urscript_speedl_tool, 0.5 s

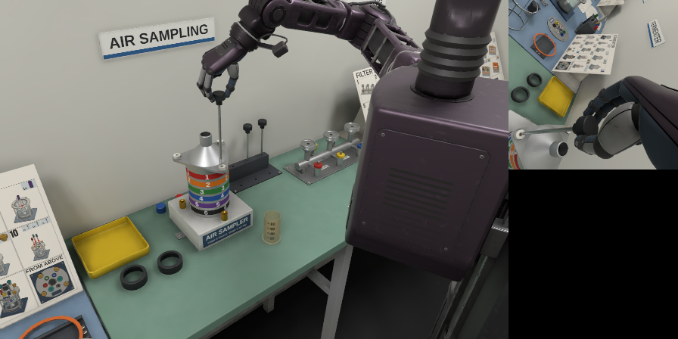R -72 305 765, -12 96 24, -89 0 -45, 21, tips 13 20 105, 20 55 105, 5 54 105, -8 36 47, -18 35 43. Base. Camera 1487, 1 54 84, 100 -1 0

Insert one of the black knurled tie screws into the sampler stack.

speedl(in_tool([0.003, 0.000, 0.013, 0.00, 0.00, 0.00]), a=5)
rq_move(235)
set_thumb([0.000, 0.000, 0.000])
set_index([0.000, 0.000, 0.000])
set_middle([0.000, 0.000, 0.000])
set_ring([0.000, 0.000, 0.000])
set_little([0.000, 0.000, 0.000])
set_base([0.000, 0.000, 0.000])
